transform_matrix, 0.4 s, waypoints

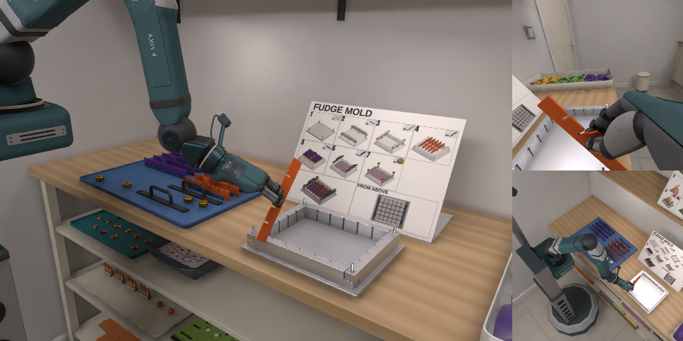R 357 -465 984, 69 -18 -70, -26 -97 -1, 0, tips 15 40 124, 24 52 125, 6 54 125. Base. Camera -267 -925 1309, 73 60 -33, 63 -77 0
matrix: 0.673 -0.260 0.693 0.357 -0.188 -0.966 -0.179 -0.465 0.716 -0.010 -0.699 0.984; gripper: 0.000; thumb: 0.015 0.040 0.124; index: 0.024 0.052 0.125; middle: 0.006 0.054 0.125
base: 0.000 0.000 0.000

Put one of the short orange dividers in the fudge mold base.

matrix: 0.662 -0.236 0.711 0.384 -0.170 -0.972 -0.164 -0.468 0.730 -0.012 -0.684 0.965; thumb: 0.016 0.052 0.119; index: 0.022 0.044 0.122; middle: 0.006 0.048 0.122
